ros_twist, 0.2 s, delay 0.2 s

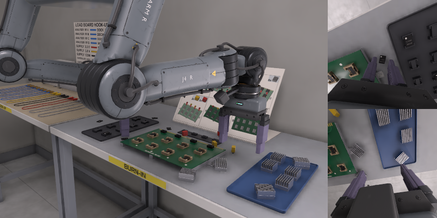R 247 -304 123, 0 0 -100, 0 -100 0, 94. L 254 172 31, 0 1 -100, 54 84 1, 30. Base. Camera -408 -631 403, 71 65 -26, 68 -74 1

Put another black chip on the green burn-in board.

right_twist: {linear: {x: 0.000, y: 0.000, z: 0.000}, angular: {x: 0.00, y: 0.00, z: 0.00}}
right_gripper: {position: 0.094}
left_twist: {linear: {x: 0.001, y: 0.002, z: -0.027}, angular: {x: -0.01, y: 0.02, z: 0.00}}
left_gripper: {position: 0.030}
cmd_vel: {linear: {x: 0.000, y: 0.000}, angular: {z: 0.00}}
